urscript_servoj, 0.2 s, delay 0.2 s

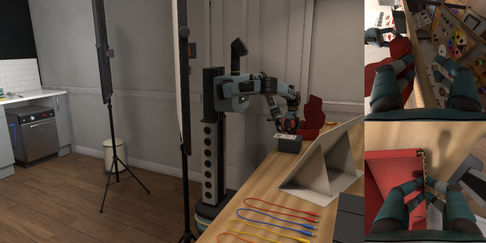R joints 101 11 -111 94 98 -69 -127, 427 26 864, 3 2 -100, -88 -47 -4, 0, tips 18 -6 130, 19 6 130, -19 7 130, -19 -5 130. L joints 28 95 -89 114 24 43 20, 323 261 811, 48 -83 -30, -15 26 -95, 38, tips 18 26 131, 19 -29 131, -19 -29 132, -19 25 131. Torso joints 654. Base. Camera 742 -1769 1392, -52 82 -25, 85 53 -4
servoj([1.7568, 0.1836, -1.9374, 1.6476, 1.7059, -1.2014, -2.2165]) # right
rq_move(255) # right
set_thumb([0.018, -0.006, 0.130]) # right
set_index([0.019, 0.006, 0.130]) # right
set_middle([-0.019, 0.007, 0.130]) # right
set_ring([-0.019, -0.005, 0.130]) # right
servoj([0.4845, 1.6622, -1.5498, 1.9848, 0.4102, 0.7494, 0.3563]) # left
rq_move(168) # left
set_thumb([0.018, 0.026, 0.131]) # left
set_index([0.019, -0.029, 0.131]) # left
set_middle([-0.019, -0.029, 0.132]) # left
set_ring([-0.019, 0.025, 0.131]) # left
set_torso([0.654])
set_base([0.000, 0.000, 0.0000])

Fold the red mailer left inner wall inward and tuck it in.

servoj([1.7579, 0.1801, -1.9384, 1.6456, 1.7063, -1.2046, -2.2133]) # right
set_thumb([0.019, 0.016, 0.117]) # right
set_index([0.019, -0.030, 0.100]) # right
set_middle([-0.019, -0.029, 0.102]) # right
set_ring([-0.019, 0.027, 0.106]) # right
servoj([0.4408, 1.5150, -1.5819, 1.8130, 0.4413, 0.7956, 0.2776]) # left
rq_move(174) # left
set_index([0.019, -0.026, 0.131]) # left
set_middle([-0.019, -0.026, 0.131]) # left
set_base([0.000, 0.000, 0.0002])
